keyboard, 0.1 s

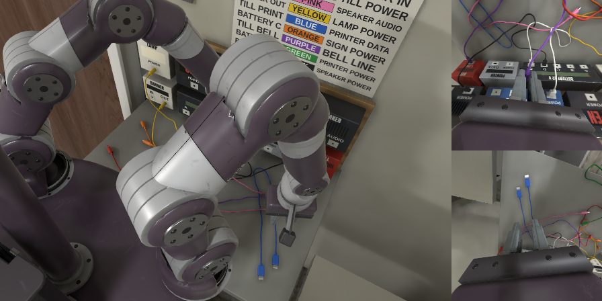R 168 689 366, 1 99 14, -100 0 6, 24. L 66 690 645, 22 93 28, -78 -1 62, 11. Base. Camera 896, 5 78 63, 100 -6 0

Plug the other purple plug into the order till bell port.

L> d20 f2 w3 q3 x11
